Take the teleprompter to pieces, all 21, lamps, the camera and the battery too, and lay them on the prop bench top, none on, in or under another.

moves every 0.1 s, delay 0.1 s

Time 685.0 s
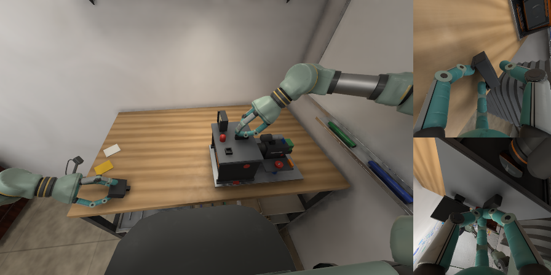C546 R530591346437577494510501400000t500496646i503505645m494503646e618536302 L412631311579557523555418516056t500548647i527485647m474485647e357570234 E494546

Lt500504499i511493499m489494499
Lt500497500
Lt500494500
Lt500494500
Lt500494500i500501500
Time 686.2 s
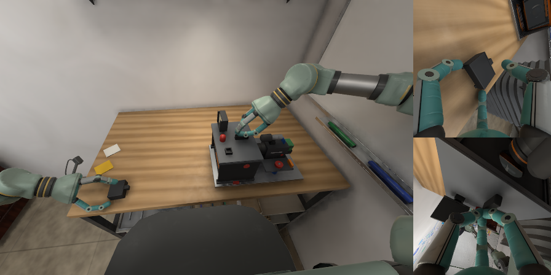C546 R530591346436577494510501400000t500496646i503505645m494503646e618536302 L412631311579557523555418516080t500548647i542476646m458476646e357570234 E494546

hold
hold
L500498500
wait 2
L498497499
L496495499
L493491497
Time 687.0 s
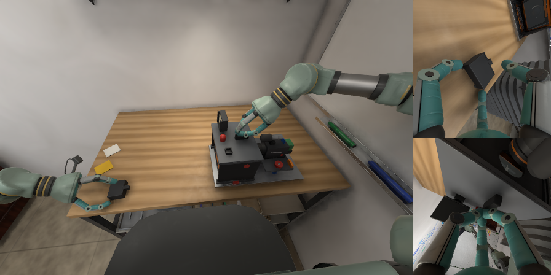C546 R530591346436577494510501400000t500496646i503505645m494503646e618536302 L412630311579557522555418516080t500548647i542476646m458476646e357570234 E494546

L490486496
L488480495500500501500
L487473495500500502500
L490465498499500505500
L493458501498500507500
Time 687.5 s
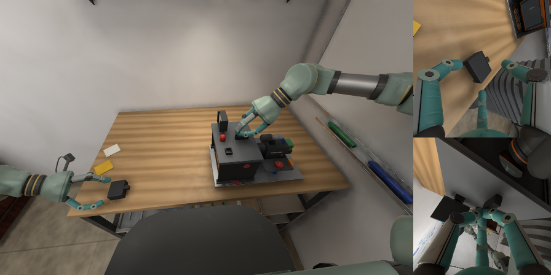C546 R530591346437577494510501400000t500496646i503505645m494503646e618536302 L408625310579558523555418516080t500548647i542476646m458476646e356565231 E494546

L500451504497500510500
L507447507497501512500
L517448511496501514500
L527453516496501514500
L536461521497501514500e506518543
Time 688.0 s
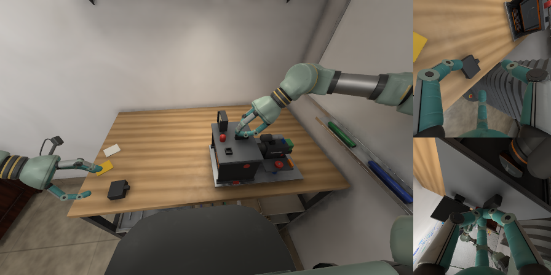C546 R530591346437577494510501400000t500496646i503505645m494503646e618536302 L408607311571568520565427518080t500548647i542476646m458476646e355559231 E494546

L543467525497501513500
L549470527497501513500
L554471528497501513500
L557470528497501513500
L557470529498501513500
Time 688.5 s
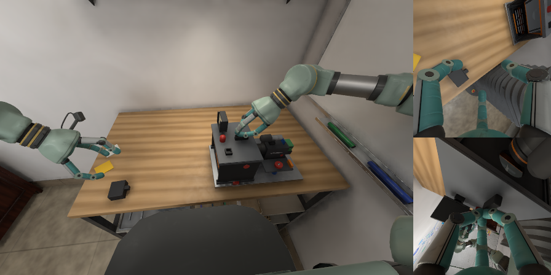C546 R530592346437577494510501400000t500496646i503505645m494503646e618537302 L424595320558580515578440520080t500548647i542476646m458476646e359567252 E494546

L557470529498502513500
L556471529498502513500
L556472529497502513500
L556472528497501513500
L557473527497501513500
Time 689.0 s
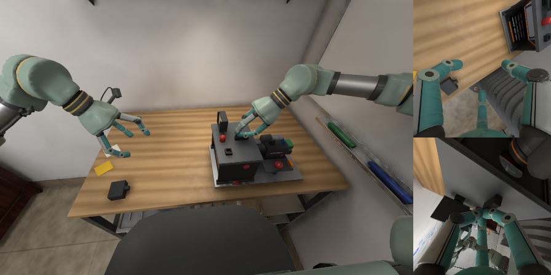C546 R530592346436577494510501400000t500496646i503505645m494503646e618536302 L445585332543590511587455520080t500548647i542476646m458476646e373562283 E494546

L558473527498502513500
L557474529498502513500
L556474530498502513500
L556476529498502513500
L556478528498502512500
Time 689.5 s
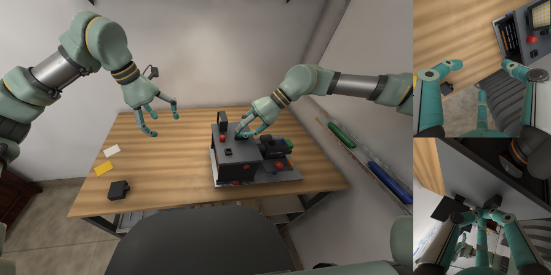C546 R529592345436577494510501401000t500496646i503505645m494503646e618537302 L466575342527596506594472520080t500548647i542476646m458476646e396547304 E494546

L557482524498502512500
L559485520498503511500e579469520
L560491516499504510500
L561496514499504509500
L559500512500505508500
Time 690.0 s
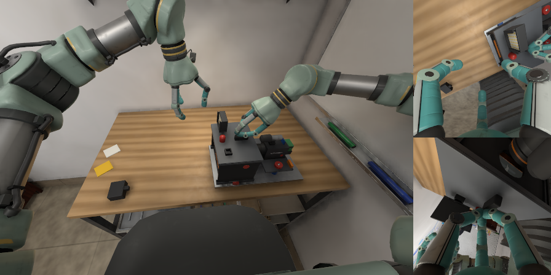C546 R529592345436577494510501401000t500496646i503505645m493503646e617537302 L488569352512599502598488517080t500548647i542476646m458476646e425532314 E494546

L557503510500504508500
L548507507500504506500
L538512505500503505500
L524515503
L512516501
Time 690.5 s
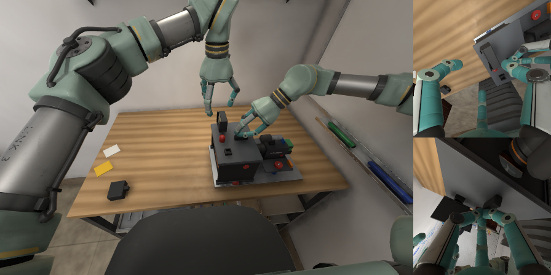C546 R529592345436577494510501401000t500496646i502505645m493503646e617537302 L508570356501600500599499512080t500548647i542476646m458476646e452527315 E494546

L504514500
L501510500
L500506500
hold
hold
